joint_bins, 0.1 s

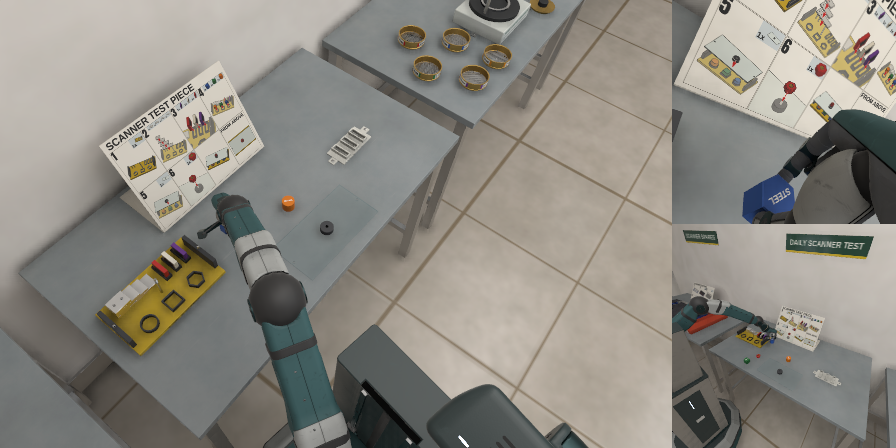R joints 110 45 79 19 0, -161 -657 95, 0 0 -100, -34 -94 0, 16, tips 15 25 124, 15 69 125, 7 44 63. Torso joints 572. Base. Camera 176 61 1301, -39 -36 -85, -73 68 5

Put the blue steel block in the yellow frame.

127 128 129 128 128 4 128 128 128 128 128 128 128 128 128 128 113 128 131
